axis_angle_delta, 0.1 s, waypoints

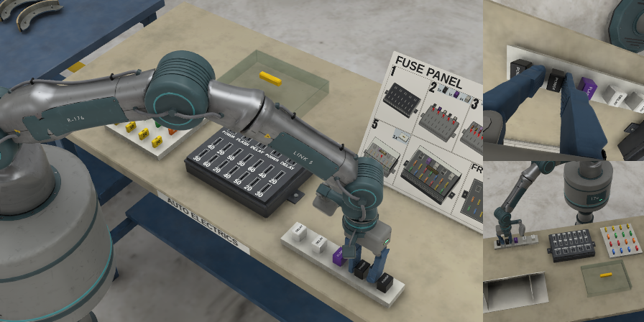R 281 -665 33, -1 1 -100, 18 98 1, 32. Base. Camera -552 -984 1221, 59 41 -70, 50 -86 -8

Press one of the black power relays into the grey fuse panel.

position: 0.0 0.0 -0.3; rotation: -0.24 -0.19 -0.95 0.5
base: 0.1 -0.1 0.0
